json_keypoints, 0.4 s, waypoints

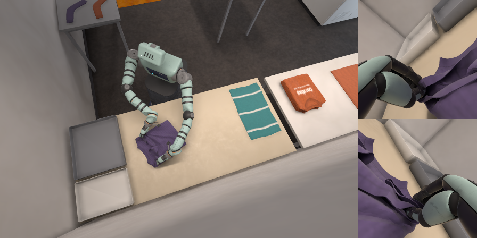R 640 114 54, 28 -7 -96, 93 -24 29, 1, tips 15 37 103, 18 51 106, 5 50 105. L 772 327 57, 26 -15 -95, -83 47 -30, 0, tips 14 -41 100, 18 -49 105, 4 -46 104. Base. Camera 854 492 1430, -32 -12 -94, -42 91 3
{"right": {"points": [606.1, 122.8, 168.9, 630.0, 116.6, 51.0, 649.8, 111.4, 57.2], "thumb": [14.8, 36.5, 102.9], "index": [18.5, 50.7, 105.9], "middle": [4.7, 50.2, 104.9]}, "left": {"points": [740.5, 345.2, 171.4, 763.2, 332.0, 53.9, 779.9, 322.6, 59.9], "thumb": [13.7, -41.5, 100.4], "index": [18.3, -49.3, 105.0], "middle": [4.0, -46.5, 103.5]}, "base": [0.0, 0.0, 0.000]}

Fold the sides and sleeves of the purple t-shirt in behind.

{"right": {"points": [619.9, 115.9, 175.6, 634.8, 112.1, 56.1, 653.8, 107.5, 60.3], "thumb": [17.2, 65.2, 85.7], "index": [16.0, 26.0, 93.6], "middle": [4.4, 38.4, 99.0]}, "left": {"points": [753.6, 338.2, 177.3, 767.4, 330.6, 57.9, 784.3, 320.8, 62.2], "thumb": [16.9, -62.9, 87.3], "index": [16.4, -27.8, 94.1], "middle": [4.2, -38.9, 100.1]}, "base": [0.2, -0.2, 0.000]}
